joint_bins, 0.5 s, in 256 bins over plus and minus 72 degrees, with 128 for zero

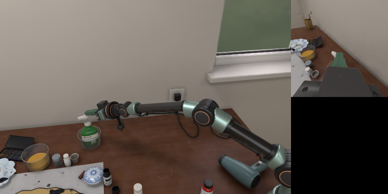R joints -4 65 48 2 0, 781 59 193, 91 7 -41, 7 -100 0, 0. Camera 104 546 769, 51 -68 -53, -80 -60 -1

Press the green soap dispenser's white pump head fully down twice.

128 136 112 137 128 0
